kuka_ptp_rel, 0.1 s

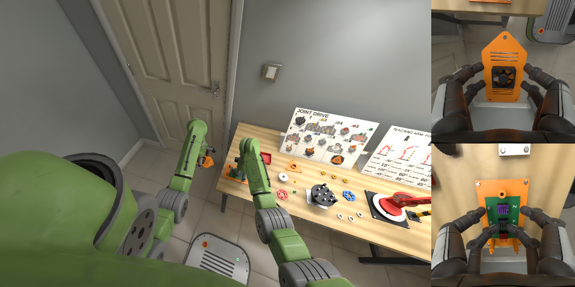R joints -27 15 26 57 138 121 -16, 518 22 36, 0 0 -100, -100 -3 0, 58, tips 19 -37 146, 18 37 147, -18 12 147, -18 -13 148. L joints 8 -18 65 61 54 -139 48, 476 253 110, 0 0 -100, -100 -5 0, 67, tips 18 42 146, 18 -40 147, -18 -41 146, -18 42 147. Torso joints 740. Base. Camera 104 28 800, 58 22 -79, 35 -94 0

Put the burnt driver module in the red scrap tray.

R: PTP_REL {A1 -0.01, A2 -0.12, A3 0.23, A4 0.11, A5 -0.19, A6 0.32, A7 -0.18}
R: GRIP(58.0)
L: PTP_REL {A1 0.00, A2 -0.05, A3 0.03, A4 0.04, A5 0.01, A6 -0.01, A7 0.01}
L: GRIP(51.6)
